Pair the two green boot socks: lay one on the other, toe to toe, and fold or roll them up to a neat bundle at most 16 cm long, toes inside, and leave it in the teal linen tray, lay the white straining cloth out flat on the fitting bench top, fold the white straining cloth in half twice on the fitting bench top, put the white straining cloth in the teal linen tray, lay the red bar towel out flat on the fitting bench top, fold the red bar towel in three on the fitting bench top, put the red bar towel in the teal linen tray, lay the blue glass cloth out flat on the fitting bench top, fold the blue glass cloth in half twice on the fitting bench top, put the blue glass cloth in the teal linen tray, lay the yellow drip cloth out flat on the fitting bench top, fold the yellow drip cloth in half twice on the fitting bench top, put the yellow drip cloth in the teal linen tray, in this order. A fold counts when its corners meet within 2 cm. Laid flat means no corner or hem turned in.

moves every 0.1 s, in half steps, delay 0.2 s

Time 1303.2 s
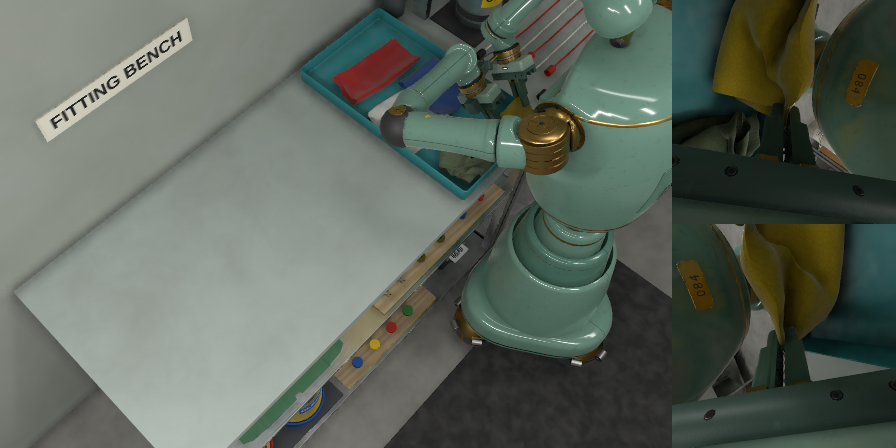C561 R631869543539574446445566551004e672806610 L613869525555575462553434446004e548814480

R485510514503500500500 L482508516501500504500
R482514519504500502500 L480512517502500506500
R480516523505500504500 L479516518504500505500
R480516523506498505500 L477516520505500506500
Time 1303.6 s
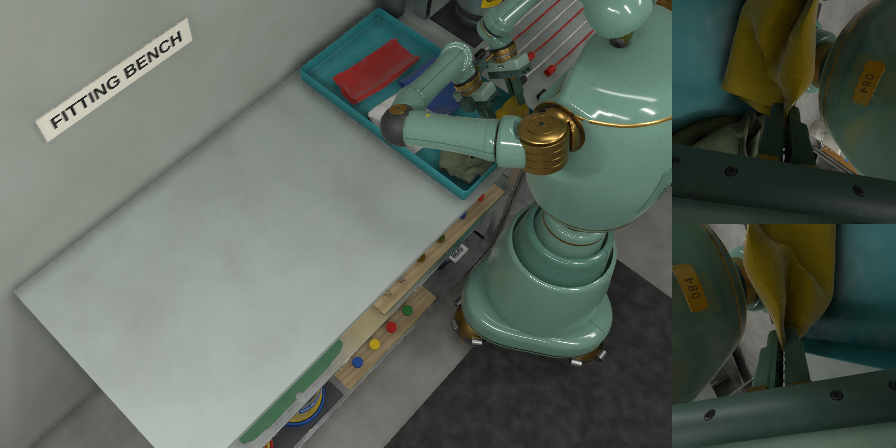C561 R629870546539575446445566552004e671806610 L610871528554575462553435446004e548814481

R480518523509498506500 L477516520506500508500
R480520520509500506500 L480518520506500508500
R480522517508500507500 L482520519506500508500
R480524517509500508500 L482522519507502510500
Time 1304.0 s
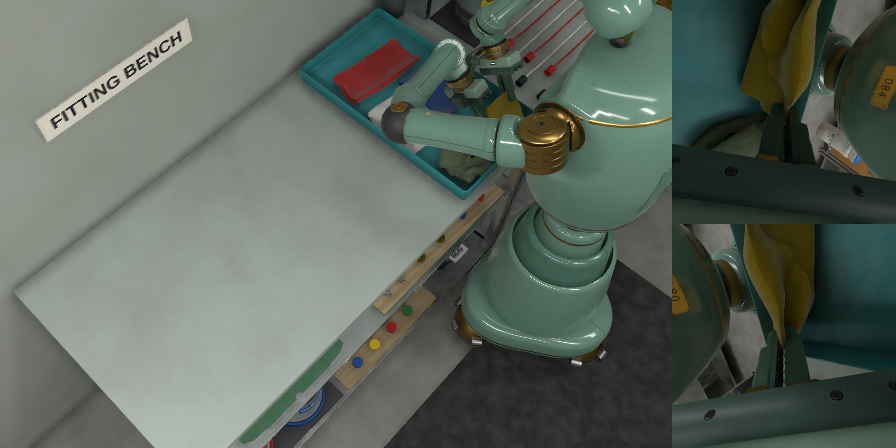C561 R624873551537578449443562554004e669806609 L604873533551579465556439444004e549813483

R480526517510500510500 L482524519510502510500
R482528516511500512500 L484528519511500512500
R483530518513500510500 L486530518511500512500
R485530516513500510500 L486530515511500512500
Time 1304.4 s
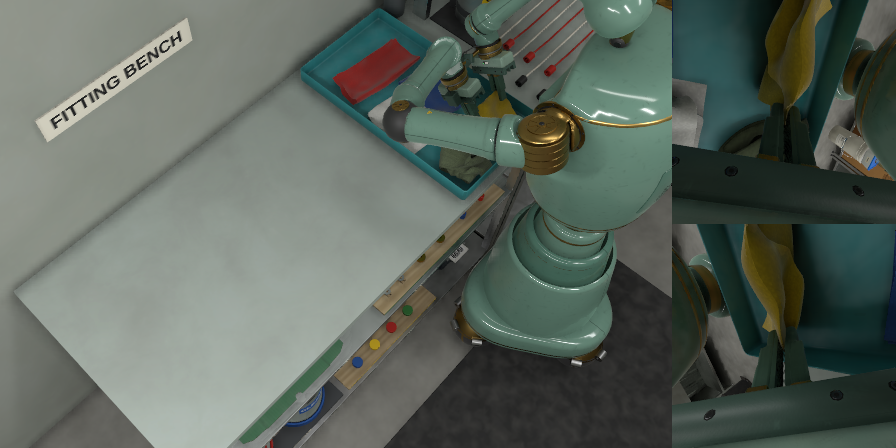C561 R619878556532583454439556557004e668808609 L599878538546583469559445440004e550814484

R486530515511500512500 L487532512511500512500
R490530513511500512500 L487532510512500513500
R492530509513500510500 L489528508510500513500
R492524506512500509500 L492524506508500511500
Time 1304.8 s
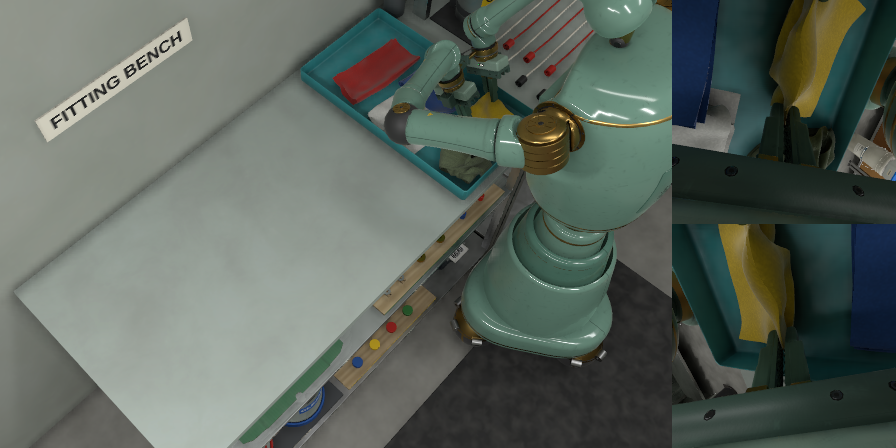C561 R615884560525588460435546561004e668810608 L596884542539589476563455436004e551817484

R494516502508500507500 L497518502506500508500
R500510500 L500510500504500505500
hold
hold
